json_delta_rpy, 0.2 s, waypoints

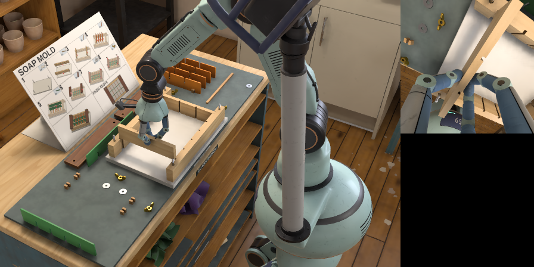R 392 114 122, 4 6 -100, -1 -100 -6, 7, tips 0 -17 146, 6 6 144, -6 6 144. Base. Camera -285 1069 1168, 35 -66 -66, -88 -48 1

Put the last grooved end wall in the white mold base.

{"arm": {"position": {"x": 0.1, "y": 0.0, "z": -8.6}, "rotation": {"roll": 0.0, "pitch": -0.5, "yaw": 0.0}, "grip": 0.00, "thumb": {"thumb_x": 0.0, "thumb_y": 13.6, "thumb_z": -7.3}, "index": {"index_x": -10.4, "index_y": -9.1, "index_z": -7.6}, "middle": {"middle_x": 9.4, "middle_y": -8.1, "middle_z": -6.6}}, "base": {"forward": -0.3, "left": -0.2, "turn_left": 0.0}}
